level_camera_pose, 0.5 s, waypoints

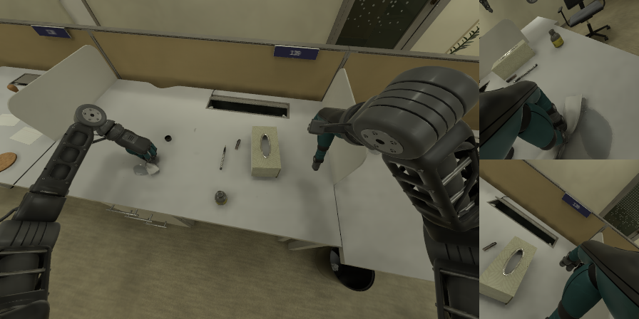R 186 319 238, 0 100 0, 18 0 98, 96, tips 15 -12 123, 21 106 124, 4 106 125, -13 107 122. L -370 555 341, 0 100 0, -98 0 18, 0, tips 15 -38 125, 21 -51 126, 3 -49 125, -12 -47 122. Base. Head 10 58. Camera 1320, 0 85 52, 100 0 0
R546580310500600500518500598096t500500500i500500500m500500500r500500500 L408639335500600500402500518000t500500500i500500500m500500500r500500500 B500500500 E500500

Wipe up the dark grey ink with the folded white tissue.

L406639335500600500402500518000t502485495i499510496m501504498
